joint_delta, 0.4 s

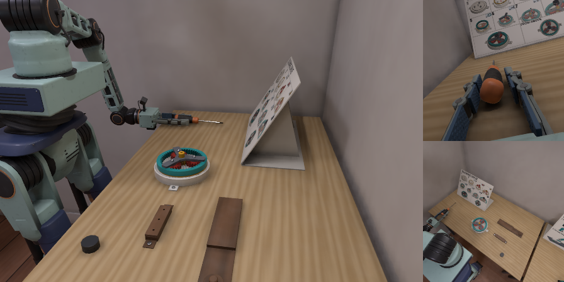R joints -105 98 -11 75 -76 79 -9, 265 453 15, 100 7 -4, 7 -100 0, 44. Torso joints 450. Base. Camera 600 -701 466, -17 89 -42, 98 19 -1

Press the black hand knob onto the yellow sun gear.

R496469498538497495506506 B500500500
